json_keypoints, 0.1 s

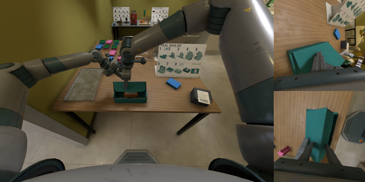R 575 76 948, 14 14 -98, -99 0 -14, 52. L 647 79 920, 1 -67 -74, 0 -74 67, 0. Base. Head 0 50. Camera 133 1 1399, 64 0 -77, 0 -100 0
{"right": {"points": [558.3, 58.9, 1065.6, 610.8, 76.0, 953.2, 539.7, 75.8, 942.9]}, "left": {"points": [646.1, 159.7, 1008.9, 647.0, 71.4, 927.1, 647.1, 86.1, 913.6]}, "base": [0.0, 0.0, 0.000], "head": [-0.001, 0.873]}

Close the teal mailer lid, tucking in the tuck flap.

{"right": {"points": [538.0, 59.0, 1051.1, 601.4, 75.9, 944.6, 532.6, 75.8, 927.2]}, "left": {"points": [640.7, 159.3, 1003.2, 641.1, 71.3, 921.1, 641.1, 86.1, 907.6]}, "base": [-0.1, 0.1, 0.000]}
